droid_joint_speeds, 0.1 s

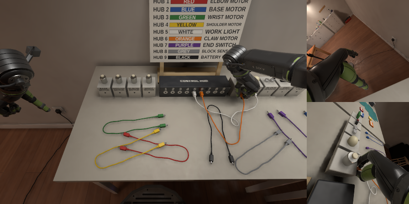R joints 91 38 -115 65 -106 94 -48, 539 -409 41, -4 0 -100, -24 -97 1, 4, tips 10 38 123, 24 57 126, 5 57 126, -10 42 56, -22 42 51. L joints 126 70 -133 121 -111 102 -44, 381 425 148, 3 0 -100, -1 -100 0, 96, tips 15 12 123, 23 -106 124, 6 -106 125, -10 -40 66, -21 -39 60. Torso joints 390. Base. Head 0 52. Camera 95 0 552, 62 0 -79, 0 -100 0

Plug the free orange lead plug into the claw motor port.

[0.00, 0.07, -0.01, 0.14, -0.05, -0.04, 0.12, 1.00, 0.000, 0.000, 0.000, 0.000, 0.000, 0.000, 0.000, 0.000, 0.000, 0.000, 0.000, 0.000, 0.000, 0.000, 0.000, 0.00, 0.00, 0.00, 0.00, 0.00, 0.00, 0.00, 0.00, 0.000, 0.000, 0.000, 0.000, 0.000, 0.000, 0.000, 0.000, 0.000, 0.000, 0.000, 0.000, 0.000, 0.000, 0.000, 0.000, 0.000, 0.000, 0.00, 0.00, 0.00]
